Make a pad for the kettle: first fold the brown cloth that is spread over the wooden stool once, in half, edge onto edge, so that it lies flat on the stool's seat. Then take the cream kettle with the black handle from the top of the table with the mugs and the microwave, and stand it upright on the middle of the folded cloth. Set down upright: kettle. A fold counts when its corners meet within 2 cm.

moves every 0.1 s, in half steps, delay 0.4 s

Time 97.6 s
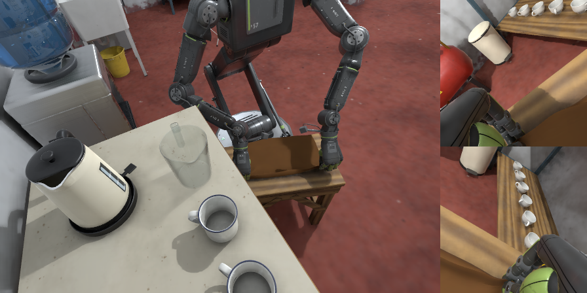C549 R502719384500600500498500400000t516540625i522551626m506547625r488547622l472549609e442646449 L585720391499600504494496600000t516468624i521454624m504454625r488453622l473451609e612618462

Rt499490499i499513500m499517500r499519500l499517501 L500498502t500504501i500482502m500480501r499477502l498479501
Rt499484500i499517499m499521501r500522501l500518500 Lt499509501i500479501r500484500l500484500
Rt499481501i499518499m500517501r501513500l501511499 Lt499514502i500481499m501485500r501492499l501487499
Rt499489501i500509500m500508501r501506499l501507499 Lt499508501i500490500m500492500r501496498l501494499
R502496502t500497500i500502500m500502500 L500496502t500502500i500497500m500496500e503506506
R500486502m500499500l501502500 L500486502e512502508
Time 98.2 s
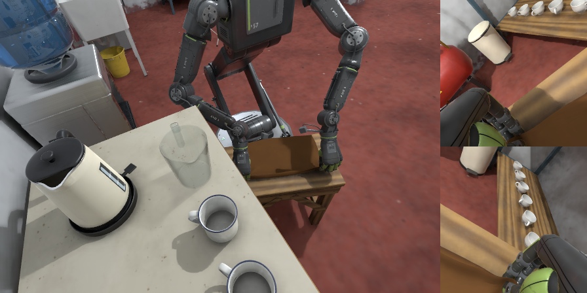C549 R502720384500600500498500400000t516540623i522555626m504554624r487556622l471559610e442646449 L585720391499600504494496600002t516464623i521447626m504446625r487442623l471442610e612619462

R500474502m500499500 L500476502
R499466504 L501466504
R499462506 L501460508
R500462510e482488493 L502462510
R500466512 L500466510
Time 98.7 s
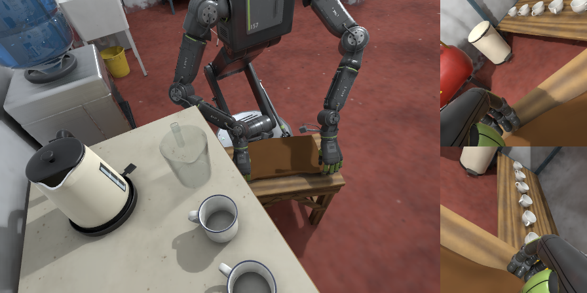C549 R502719384500600500498500400032t515524624i521570625m504570625r488570621l472571609e441646449 L585719391499600504494496600031t515476624i521430626m504430625r488431621l472428609e613619463

R499472508 L500474510
R501480506 L499480506
R501490504 L501490504
hold
hold
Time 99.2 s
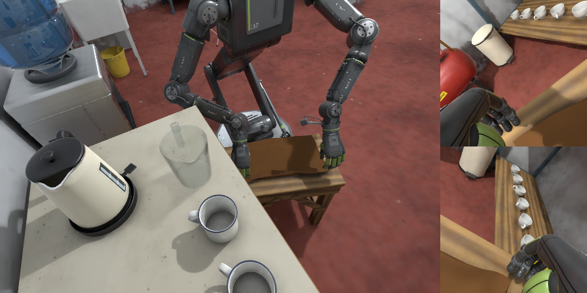C549 R502710386500600500498500400031t515524624i521570625m504569625r488570621l473572609e437644448 L585710393499600504493496600030t515476624i521430626m504430625r488430621l472428609e620613464

L500498502
R501498504 L499500504
R505506517500502500500 L493508519498498500500
R508514535 L488516537
R513522549498504500500 L485522551496498499500
R516526554498506500500 L482526558496496499500e510532531
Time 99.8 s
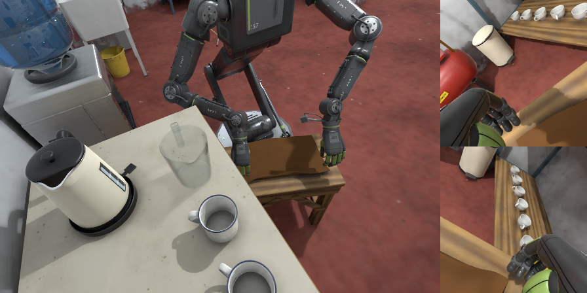C549 R502708387500600500498500400031t515524624i521570625m504569625r488570621l473572609e436643448 L585708393499600504494496600030t515476624i521430626m504430625r488430621l472428609e622612465

R516528554 L480532558496496499500e503532530
R512530547500504500500 L485532550496496499500
R508530533 L490530532
R503526518 L497526517
R501518506 L499520506
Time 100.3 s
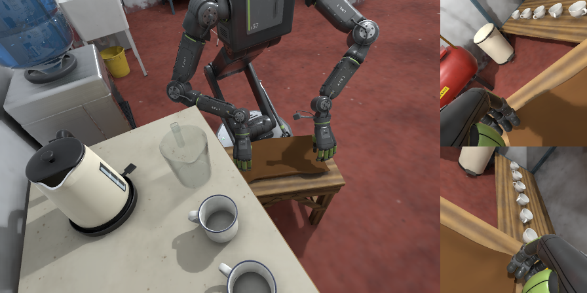C549 R505713398500600500494500400031t515524624i521570625m504569625r488570621l473572609e438647454 L581713405500600501491499600030t515476624i521430626m504430625r488430621l472428609e624618471

R498512502 L499514504
L500506502
R500500502
hold
hold
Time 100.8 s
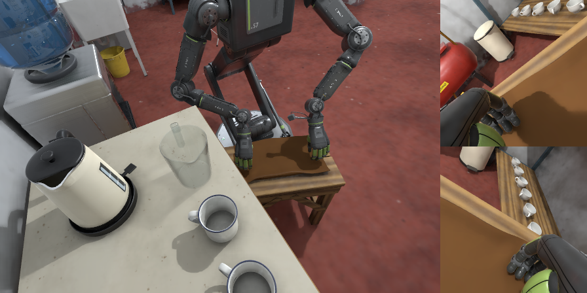C549 R506721404500600500493500400031t515524624i521570625m504569625r488570621l473572609e441649460 L579721411500600500489500599030t515476624i521430626m504430625r488430621l472428609e623625476

hold
L500500500
R500500500
hold
L500500502
R502500500
L500502500
R500500498 L499502496
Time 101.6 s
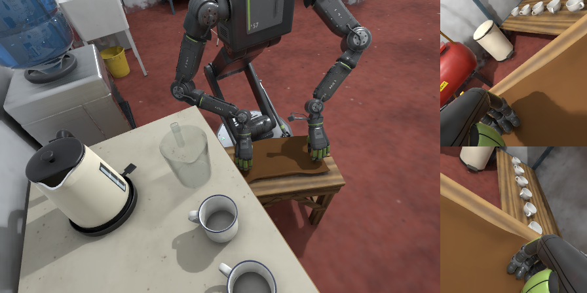C549 R506721404500600500493500400031t515524624i521570625m504569625r488570621l473572609e441649460 L579722411500600500489500599030t515476624i521430626m504430625r488430621l472428609e622626476

R499500494 L499500494
R500500490 L500498490
R499500486 L501500486
R499500486 L501500486
R499498486 L499500486
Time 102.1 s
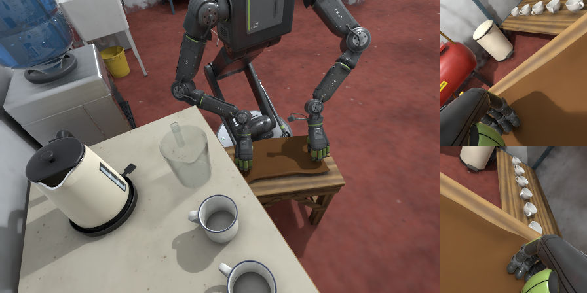C549 R506722404500600500493500400031t515524624i521570625m504569625r488570621l473572609e442649460 L579722411500600500490500599030t515476624i521430626m504430625r488430621l472428609e621626476

R499498486 L499500484
R499500486 L499500486
R501500492
R502498498
L500498500
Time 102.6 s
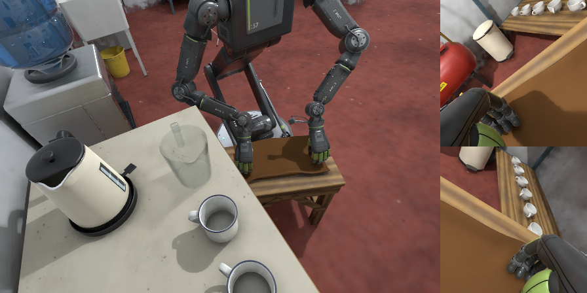C549 R506722400500600500493500400031t515524624i521570625m504569625r488570621l473572609e443649458 L579723407500600500489500599030t515476624i521430626m504430625r488430621l472428609e619626474

hold
R501498504 L500498502
R500494512 L502494512
R502492522 L502490522
R502492532 L501490530500500502500
R500496536 L500494535
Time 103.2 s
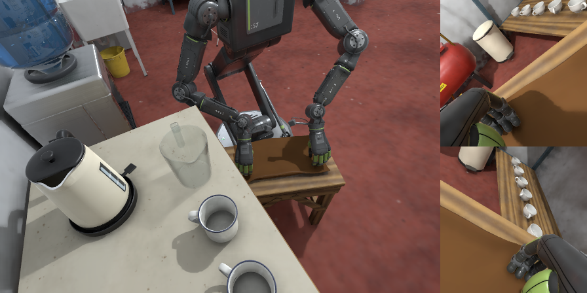C549 R506722398500600500493500400031t515524624i521570625m504569625r488570621l473572609e443650457 L579723405500600500489500599030t515476624i521430626m504430625r488430621l472428609e618626473

R497502531 L500500533
R498504523 L498506523
R500506512 L500508512
R501506506 L499506504
hold
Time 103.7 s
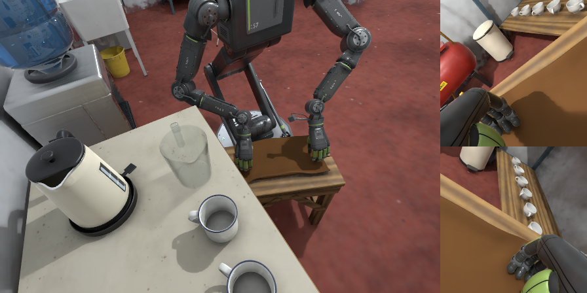C549 R506721404500600500493500400031t515524624i521570625m504569625r488570621l473572609e442650460 L579722411500600500489500599030t515476624i521430626m504430625r488430621l472428609e622626476

R500500500 L500500500
hold
hold
hold
hold
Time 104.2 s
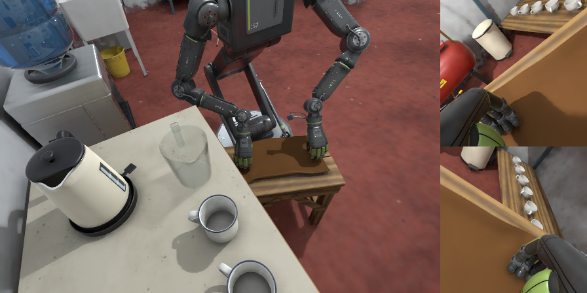C549 R506723407500600500493500400031t515524624i521570625m504569625r488570621l473572609e441650463 L579723414499600500490500599030t515476624i521430626m504430625r488430621l472428609e623628479

R500500500 L500500500
R500502500 L500502500
hold
R500500498 L500502498
R499502494 L501502494
R498500490 L500500490
R499500486 L499500486
R499500482 L501500484
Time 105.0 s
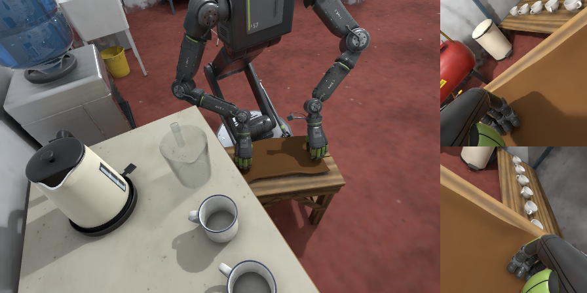C549 R506723407500600500493500400031t515524624i521570625m504569625r488570621l473572609e442650462 L579724414499600500490500599030t515476624i521430626m504431625r488430621l472428609e622628479

R501500484m500502500 L501500484
R499500484m500502500 L499502486t501499500
R499500486t500501500m500503501 L499500486
L501500492t501498500
hold
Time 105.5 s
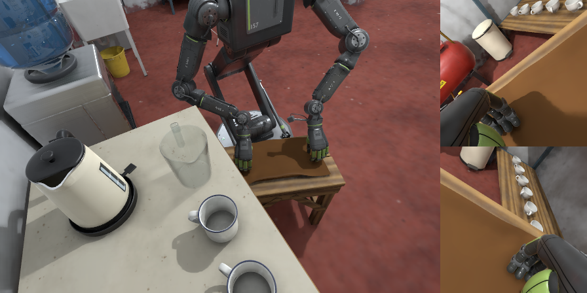C549 R506723404500600500493500400030t515524624i521569625m504568625r488570621l473572609e442650461 L579724411500600500489500599030t515476624i521431625m504431625r488430621l472428609e621628477

R500500500
Lm500499500
R500498500m500502501 L500498500
R500480500 L500480502
R499464506m500502501 L499464506500502498500
R494462534496500499500m500499500 L499462531496502499500t500501500
R487470563490502500500 L498470559492500499500e540496540
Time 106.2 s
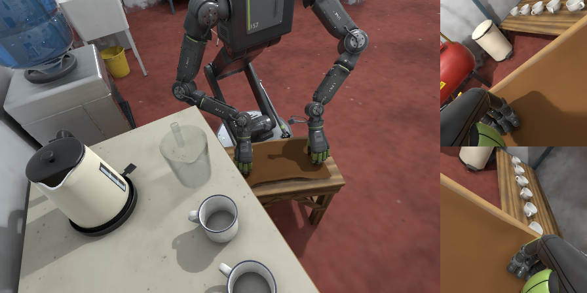C549 R506723401500600500493500400030t515524624i521569625m504569625r488570621l473572609e443650459 L578724408499600500490500599029t515476624i521431625m504431625r488430621l472428609e619628475

R484480580488502500500 L498482578489500498500e538506552
R485490584488500500500 L498490582489500498500e531512557
R484496580490500502500 L498494578490500500500e524514557
R486496570492500501500 L498496567490500500500e519512551
R490498555492500501500 L499498553492500499500
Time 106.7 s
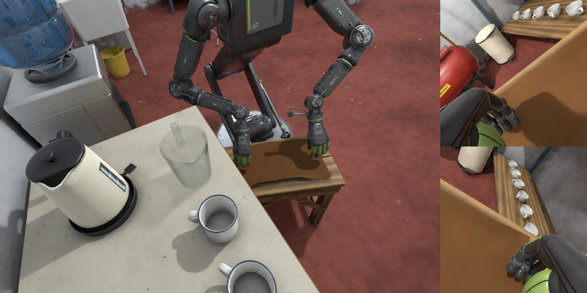C549 R504716408500600496492496400030t515525624i521569625m504570626r488570621l473572609e438648464 L578717415500600497490503599030t515475624i521431625m504430625r488430621l472428609e626625480

R493498538494500501500 L500498536
R497500519 L499498518498500500500
hold
R500500500
hold
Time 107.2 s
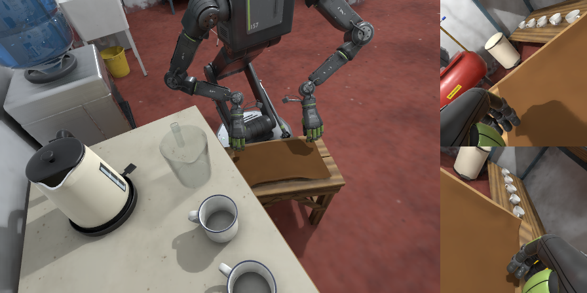C549 R500715427499599487492487401030t515525624i521569625m504570626r488570621l473572609e432645478 L578715434502599487490513599030t515476624i521431625m504430625r488430621l472428609e632628494

hold
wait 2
R500500498
Re499500492
hold
hold
